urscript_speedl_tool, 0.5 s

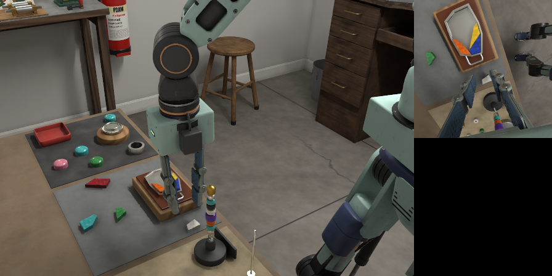R -35 488 592, 3 100 2, 90 -4 43, 34. Base. Camera 548, 0 52 85, 100 -1 0

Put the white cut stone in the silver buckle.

speedl(in_tool([-0.028, 0.012, 0.031, 0.04, -0.01, 0.21]), a=5)
rq_move(193)
set_base([0.000, 0.000, 0.000])
